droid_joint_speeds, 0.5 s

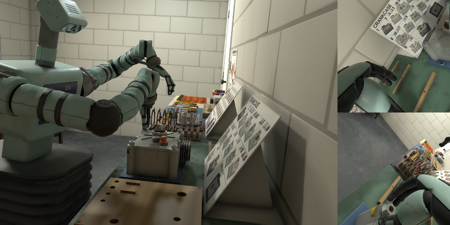R joints 90 15 -56 94 111 -84 13, 364 171 981, 1 0 -100, -24 97 -1, 28, tips 12 19 105, 18 59 105, 4 60 105. L joints -32 93 71 129 125 -90 54, 365 361 1093, 1 0 -100, -98 19 -1, 66, tips 13 0 105, 20 -79 106, 5 -78 105. Torso joints 202. Camera 741 -872 1241, -26 95 -18, 96 28 6

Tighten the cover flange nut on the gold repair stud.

[0.26, -0.45, 0.05, -1.06, 1.33, -1.20, -1.58, 0.66, 0.000, 0.000, 0.000, 0.000, 0.000, 0.000, 0.000, 0.000, 0.000, 0.00, 0.00, 0.00, 0.00, 0.00, 0.00, 0.01, 0.18, 0.000, 0.000, 0.000, 0.000, 0.000, 0.000, 0.000, 0.000, 0.000, 0.000]
